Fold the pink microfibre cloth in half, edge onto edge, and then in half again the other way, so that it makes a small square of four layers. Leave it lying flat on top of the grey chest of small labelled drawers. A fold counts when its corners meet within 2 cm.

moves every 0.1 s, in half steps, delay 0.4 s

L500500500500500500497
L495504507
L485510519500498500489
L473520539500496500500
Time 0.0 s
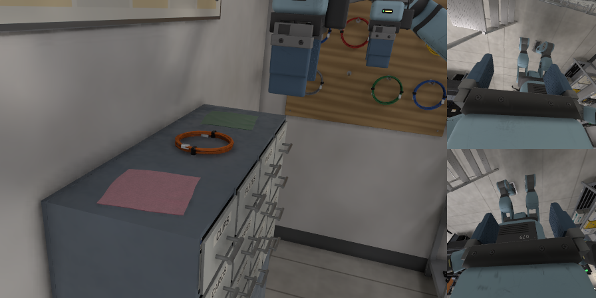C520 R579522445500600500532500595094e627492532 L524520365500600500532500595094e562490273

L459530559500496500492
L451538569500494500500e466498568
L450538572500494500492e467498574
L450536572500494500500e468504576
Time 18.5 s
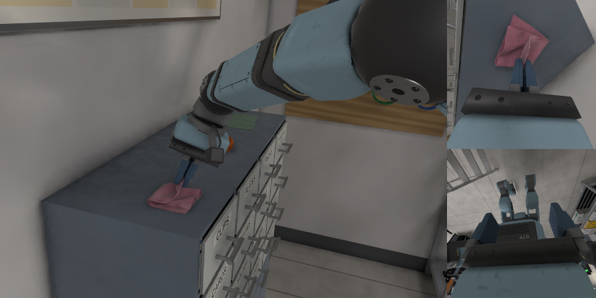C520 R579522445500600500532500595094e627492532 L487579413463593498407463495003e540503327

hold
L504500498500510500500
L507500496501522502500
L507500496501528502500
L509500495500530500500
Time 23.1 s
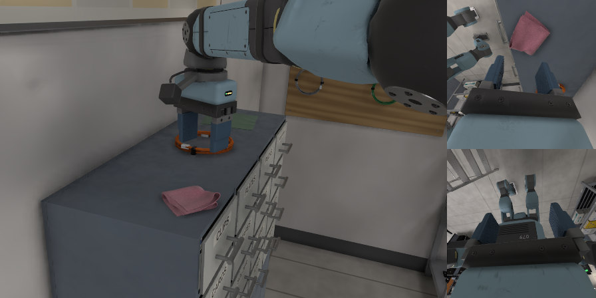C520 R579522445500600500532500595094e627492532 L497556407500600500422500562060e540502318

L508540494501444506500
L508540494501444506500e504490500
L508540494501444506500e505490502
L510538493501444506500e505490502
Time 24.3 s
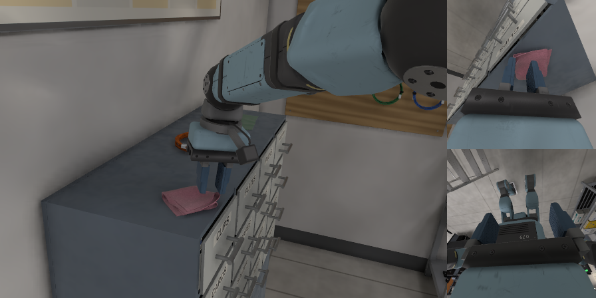C520 R579522445500600500532500595094e627493532 L501577404490599498404489474024e542500317

L500516500
L500510500
hold
hold
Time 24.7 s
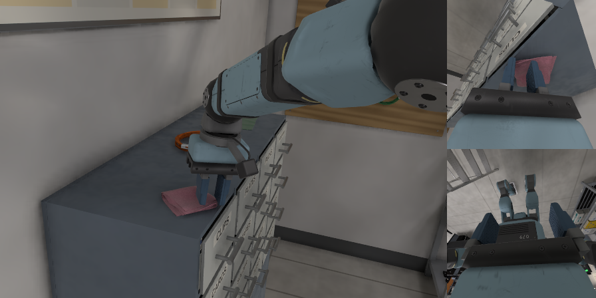C520 R579522445500600500532500595094e627492532 L501582404490599498404490474024e540502318

hold
L494504501499500498505
L488504502
L480504506501500497500
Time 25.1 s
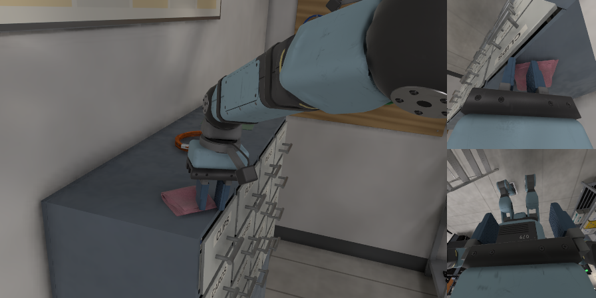C520 R579522445500600500532500595094e627492532 L501584404490599498404489474023e540502318

L477504508
L474504507
L476504506
L480504506
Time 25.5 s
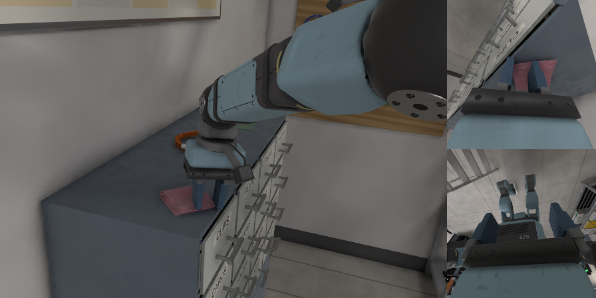C520 R579522445500600500532500595094e627492532 L498584405491600498404491474028e539504319

L487502505
L492494502
L498482501499500498500
L500460500501500497500
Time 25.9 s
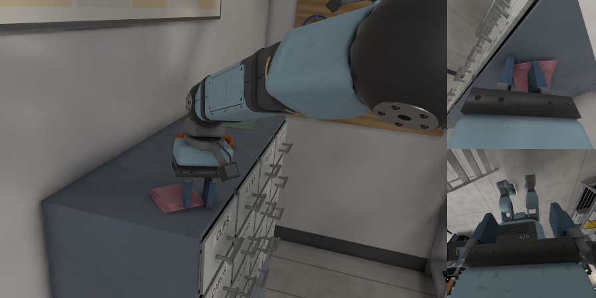C520 R579522445500600500532500595094e627492532 L494584406491600498404491474028e538506321

L500440500502500495510
L501428497502500495500e511474492
L502424495501500493521e514470492
L501428493502500492500
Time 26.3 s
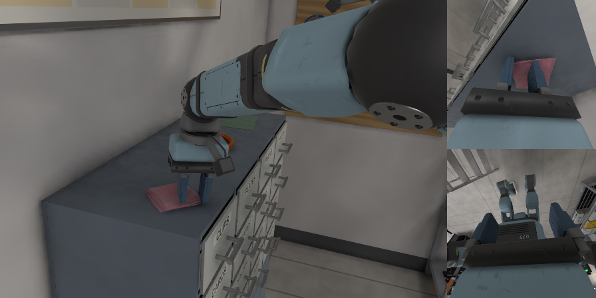C520 R579522445500600500532500595094e627492532 L493579406493600498404492474028e539505321

L501438490502500495507
L501456490500500496500
L502472495
L500488500
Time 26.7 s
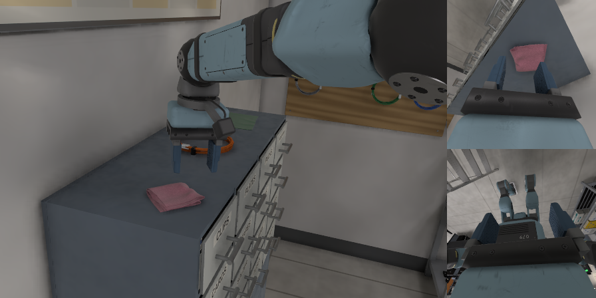C520 R579522445500600500532500595094e627492532 L493563405498600499403498474053e542499319

L500496500502500499500
L500500500
L500502500500500500500
hold
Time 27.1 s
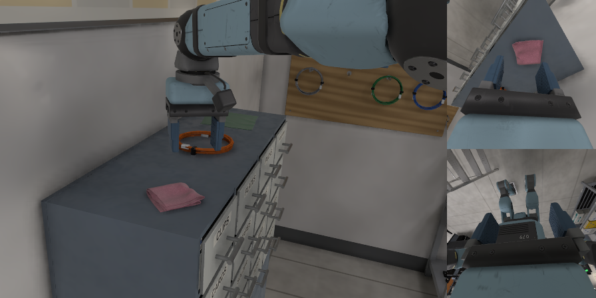C520 R579522445500600500532500595094e627492532 L493556404500600500403500474060e543497318

hold
hold
hold
hold
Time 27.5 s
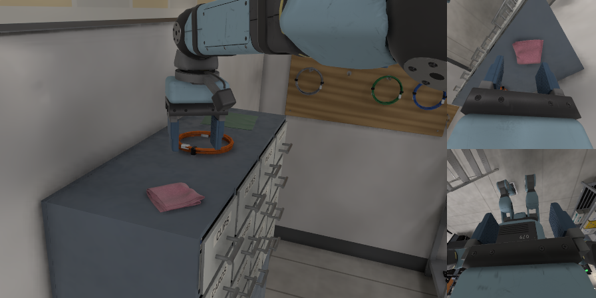C520 R579522445500600500532500595094e627492532 L493556404500600500403500474060e543498318

hold
hold
hold
hold
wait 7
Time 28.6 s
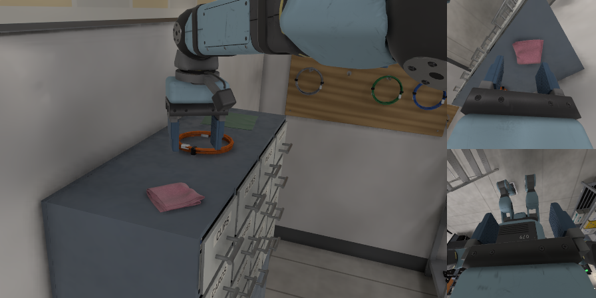C520 R579522445500600500532500595094e627492532 L493556404500600500403500474060e543498318

done
